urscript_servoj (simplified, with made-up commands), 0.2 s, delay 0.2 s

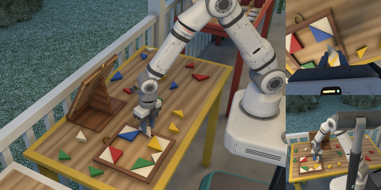R joints -30 32 116 -1 32 55, 469 235 77, 0 -1 -100, -41 -91 0, 33. Torso joints 505. Base. Camera 142 1140 960, 29 -75 -60, -94 -35 -1
servoj([-0.5241, 0.5591, 2.0257, -0.0132, 0.5579, 0.9583])
rq_move(178)
set_torso([0.505])
set_base([0.000, 0.000, 0.0000])

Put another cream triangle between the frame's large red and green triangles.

servoj([-0.6493, 0.6659, 1.8081, -0.0035, 0.6712, 0.9196])
rq_move(187)
set_base([0.000, 0.000, -0.0001])
